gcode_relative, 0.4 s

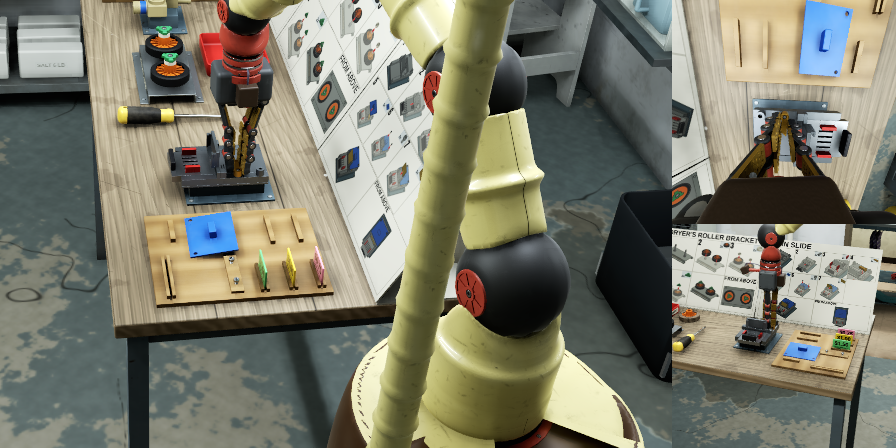R 703 -46 70, 1 0 -100, 24 97 0, 9. Base. Camera -655 734 1113, 65 -48 -60, -53 -84 10

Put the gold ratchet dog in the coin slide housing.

G91 G1 X-0.1 Y0.3 Z-3.8 A0.0 B0.0 C0.0 S0.0
